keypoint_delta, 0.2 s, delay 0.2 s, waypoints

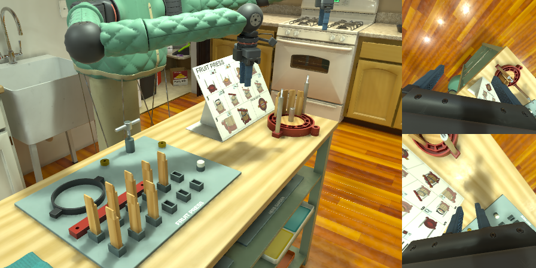R 152 363 1122, 0 100 0, 32 0 -95, 28. L 553 252 1601, 0 100 0, -16 0 -99, 110. Base. Camera 615, 0 45 89, 100 0 0

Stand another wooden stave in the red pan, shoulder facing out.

R420496411511501501488501497 L501500500497500501500500501 B500500500
